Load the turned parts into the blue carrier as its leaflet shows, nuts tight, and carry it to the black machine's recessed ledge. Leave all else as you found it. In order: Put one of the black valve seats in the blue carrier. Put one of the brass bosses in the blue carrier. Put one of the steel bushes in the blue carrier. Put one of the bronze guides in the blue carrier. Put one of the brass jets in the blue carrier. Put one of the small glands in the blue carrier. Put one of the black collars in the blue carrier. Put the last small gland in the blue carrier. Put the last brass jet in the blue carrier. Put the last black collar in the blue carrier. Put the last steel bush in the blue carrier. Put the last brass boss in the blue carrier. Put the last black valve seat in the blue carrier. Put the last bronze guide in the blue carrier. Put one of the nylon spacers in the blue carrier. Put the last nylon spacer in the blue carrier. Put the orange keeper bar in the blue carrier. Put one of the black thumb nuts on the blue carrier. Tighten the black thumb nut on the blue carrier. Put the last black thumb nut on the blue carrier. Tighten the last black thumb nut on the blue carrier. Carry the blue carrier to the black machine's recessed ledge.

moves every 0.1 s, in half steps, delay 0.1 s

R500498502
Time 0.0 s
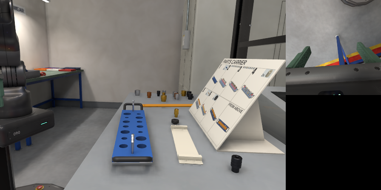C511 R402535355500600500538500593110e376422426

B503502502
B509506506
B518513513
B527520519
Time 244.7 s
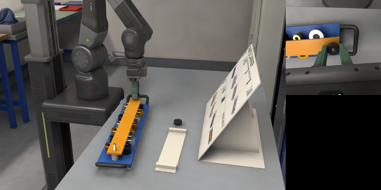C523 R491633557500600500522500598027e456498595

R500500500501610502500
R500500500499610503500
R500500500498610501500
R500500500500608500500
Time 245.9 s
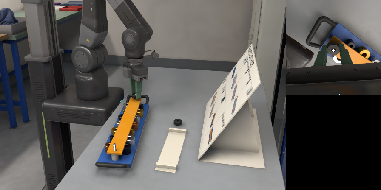C523 R491633557500600500546500411027e456498595

R500500500501608502500
R498500501501586502500
R498500501501542502500
hold
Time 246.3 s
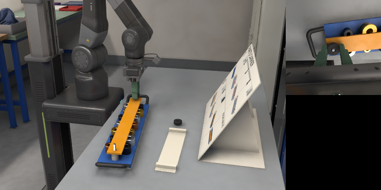C523 R491633557500600500483500401027e456498595

hold
hold
R500500500500500500500
R500500500500500500515
R500500500500500500510
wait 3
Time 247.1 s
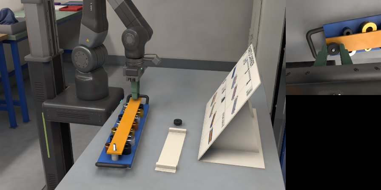C523 R491633557500600500479500402027e456498595

hold
R498500501500476500500
R498500501500434500500
R501500502500402500500
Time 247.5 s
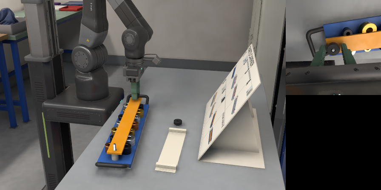C523 R491633557500600500485500401037e456498595

R501498502500392500500
R500498500500390500500
R500500500500390500500
R500500500500392500500
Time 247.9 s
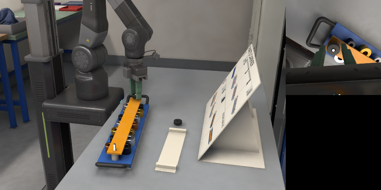C523 R491633557500600500549500413037e456498595

R500500500500392500500
R498500501500390500500
R498500501501390502500
R500500500500392500500
